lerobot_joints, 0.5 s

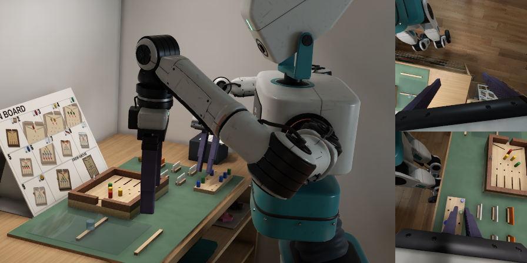R joints 92 119 -100 122 -74 74 -70, 252 -431 69, 13 36 -92, 94 -35 0, 20. L joints 122 72 -90 110 -69 115 -137, 359 361 289, 0 0 -100, 0 100 0, 128. Torso joints 329. Base. Camera 280 1494 733, 0 -96 -27, -100 -2 7
{"right_j1.pos": 91.7, "right_j2.pos": 118.5, "right_j3.pos": -100.3, "right_j4.pos": 121.8, "right_j5.pos": -74.2, "right_j6.pos": 74.4, "right_j7.pos": -70.0, "right_grip.pos": 16, "left_j1.pos": 121.9, "left_j2.pos": 71.9, "left_j3.pos": -89.8, "left_j4.pos": 109.7, "left_j5.pos": -69.0, "left_j6.pos": 114.8, "left_j7.pos": -137.4, "left_grip.pos": 100, "t1.pos": 329.5, "forward.pos": 0.0, "left.pos": 0.0, "turn_left.pos": 0.0}

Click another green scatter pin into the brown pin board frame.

{"right_j1.pos": 90.9, "right_j2.pos": 118.1, "right_j3.pos": -102.3, "right_j4.pos": 121.5, "right_j5.pos": -75.1, "right_j6.pos": 71.9, "right_j7.pos": -70.6, "right_grip.pos": 16, "left_j1.pos": 121.9, "left_j2.pos": 71.9, "left_j3.pos": -89.7, "left_j4.pos": 109.7, "left_j5.pos": -69.0, "left_j6.pos": 114.8, "left_j7.pos": -137.4, "left_grip.pos": 100, "t1.pos": 329.4, "forward.pos": -0.2, "left.pos": 0.0, "turn_left.pos": 0.0}
